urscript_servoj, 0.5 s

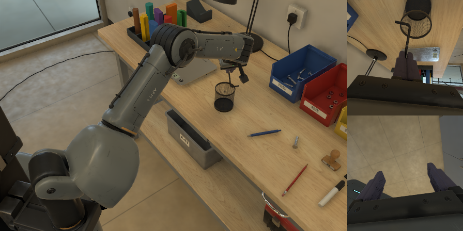R joints 141 22 -91 116 -78 49 -33, 318 -31 372, 1 7 -100, 69 -72 -4, 94. L joints -27 130 -44 70 -37 25 -154, 243 903 193, -17 51 -84, -91 -41 -6, 5. Torso joints 428. Base. Camera 382 -184 1046, -23 66 -71, 96 29 -4
servoj([2.4625, 0.3842, -1.5925, 2.0217, -1.3674, 0.8603, -0.5842]) # right
rq_move(0) # right
servoj([-0.4633, 2.2684, -0.7676, 1.2146, -0.6403, 0.4315, -2.6875]) # left
rq_move(242) # left
set_torso([0.428])
set_base([0.000, 0.000, 0.0000])

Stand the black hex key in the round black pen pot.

servoj([-0.6318, 2.2487, -0.7657, 1.0673, -0.6506, 0.5710, -2.7697]) # left
rq_move(240) # left
set_base([0.000, 0.000, 0.0002])
